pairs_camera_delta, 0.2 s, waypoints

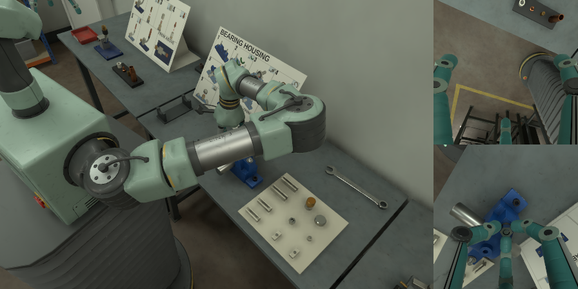R 37 -18 948, 0 67 74, 60 -59 53, 18, tips 0 -16 147, 15 9 146, -15 9 146. L -586 -485 1057, 0 67 74, 100 -3 3, 142, tips 0 82 147, 71 -41 147, -71 -41 147. Base. Camera 792, 0 -67 -75

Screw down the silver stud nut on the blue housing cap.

R: rotation rx=-0.1 ry=+2.0 rz=+2.3 grip=-5 thumb thumb_x=+0 thumb_y=+2 thumb_z=-1 index index_x=-3 index_y=-2 index_z=-1 middle middle_x=+3 middle_y=-2 middle_z=-1 | L: position x=+0 y=+0 z=+0 | base forward=+0 left=+0 turn_left=+0.0
